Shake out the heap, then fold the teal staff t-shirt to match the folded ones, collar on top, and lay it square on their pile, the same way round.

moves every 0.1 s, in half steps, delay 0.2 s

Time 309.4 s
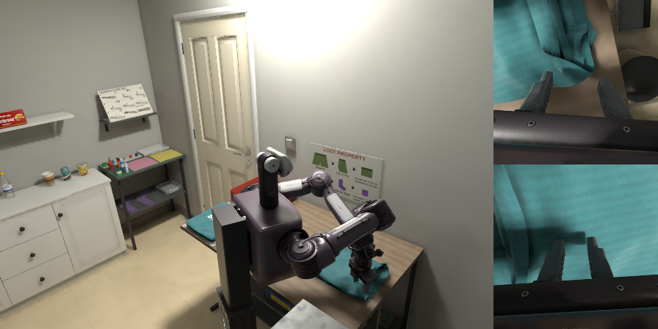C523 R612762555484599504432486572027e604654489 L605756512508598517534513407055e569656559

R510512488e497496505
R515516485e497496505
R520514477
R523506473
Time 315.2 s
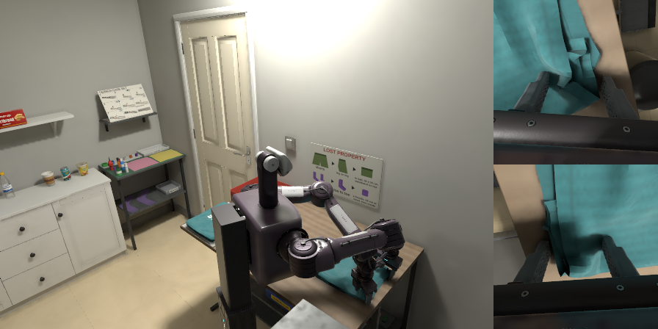C523 R643772548495598519432483571064e609667479 L609772516508598517532513406064e571668560

hold
hold
hold
hold
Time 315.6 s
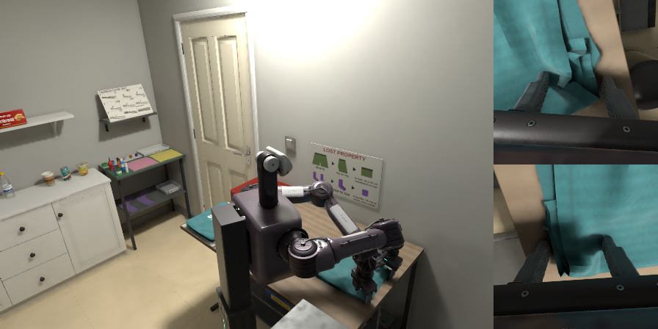C523 R643772548495598518432483571064e609667479 L609772516508598516532513406064e571668560

R496506501502500502494 L498504500500500500492
hold
hold
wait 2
L496502501500500500503
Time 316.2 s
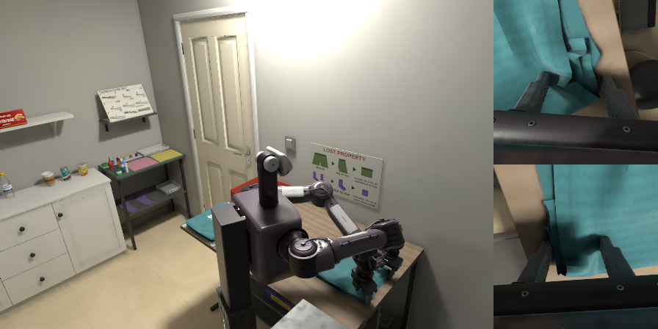C523 R643772547495598518432483571059e609667479 L609772516507598517532513406056e571668559

R495506503500500502492 L496504501500500500496
R493506504 L495504503
R491504506502498500496 L493504506500500498490
R489506506 L493506504500500500490
